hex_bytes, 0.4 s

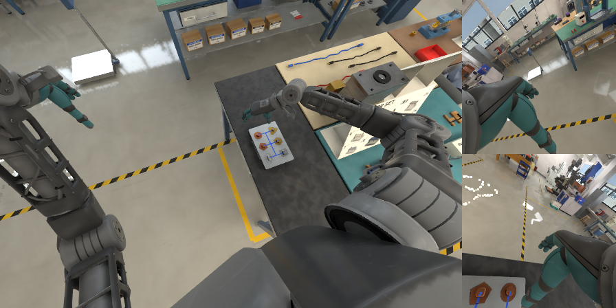R 123 651 382, 0 100 0, -100 0 8, 96, tips 16 -13 123, 24 105 124, 6 106 126, -10 41 65. L -408 358 247, 0 100 0, 59 0 -81, 96, tips 15 12 123, 21 -106 124, 4 -106 125, -13 -107 122. Base. Camera 835, 0 95 31, 100 0 0

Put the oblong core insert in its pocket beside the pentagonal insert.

done
